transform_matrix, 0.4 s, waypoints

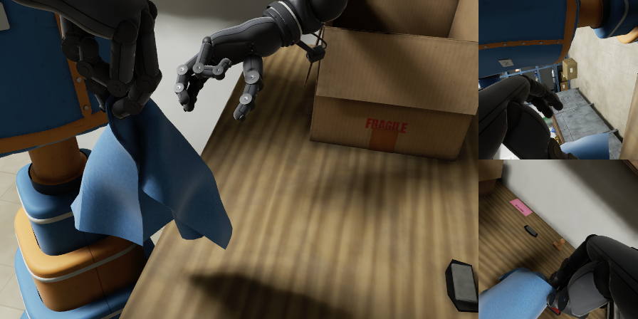R 513 25 341, 0 -1 -100, 64 77 0, 0, tips 16 36 124, 24 51 125, 6 51 124, -14 42 56. L 376 192 205, 50 -68 -53, 81 59 1, 66, tips 17 -6 124, 27 -88 125, 6 -88 125, -13 -40 67. Camera 878 -73 560, -67 41 -63, 52 85 0
right matrix: -0.765 0.644 0.002 0.513 0.644 0.765 -0.007 0.025 -0.006 -0.004 -1.000 0.341; gripper: 0.000; thumb: 0.016 0.036 0.124; index: 0.024 0.051 0.125; middle: 0.006 0.051 0.124; ring: -0.014 0.042 0.056
left matrix: -0.304 0.810 0.501 0.376 0.438 0.586 -0.682 0.192 -0.846 0.012 -0.533 0.205; gripper: 0.066; thumb: 0.017 -0.006 0.124; index: 0.027 -0.088 0.125; middle: 0.006 -0.088 0.125; ring: -0.013 -0.040 0.067

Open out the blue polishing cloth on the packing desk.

right matrix: -0.765 0.643 0.002 0.513 0.643 0.765 -0.007 0.025 -0.006 -0.004 -1.000 0.342; thumb: 0.021 0.069 0.109; index: 0.023 0.034 0.118; middle: 0.006 0.037 0.116; ring: -0.013 0.042 0.057
left matrix: -0.385 0.648 0.658 0.376 0.327 0.762 -0.559 0.168 -0.863 0.000 -0.505 0.188; thumb: 0.017 -0.005 0.124; index: 0.027 -0.087 0.125; ring: -0.013 -0.040 0.066
